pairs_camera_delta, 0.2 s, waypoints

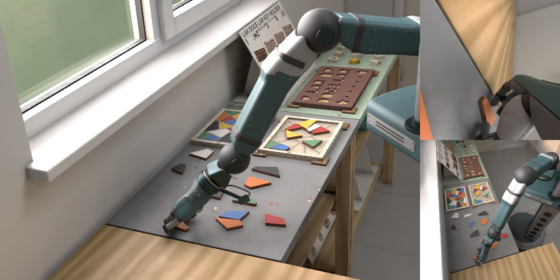R -83 215 1538, -34 58 74, -71 36 -61, 20, tips 17 22 106, 17 72 108, 6 43 74. Base. Camera 866, -8 -89 -44

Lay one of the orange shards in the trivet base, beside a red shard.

position x=+0 y=+1 z=+0 rotation rx=+0.1 ry=+0.1 rz=+0.3 grip=-1 thumb thumb_x=+0 thumb_y=+0 thumb_z=+0 index index_x=+0 index_y=+0 index_z=+0 middle middle_x=+0 middle_y=+0 middle_z=+0 | base forward=+1 left=+0 turn_left=+0.0
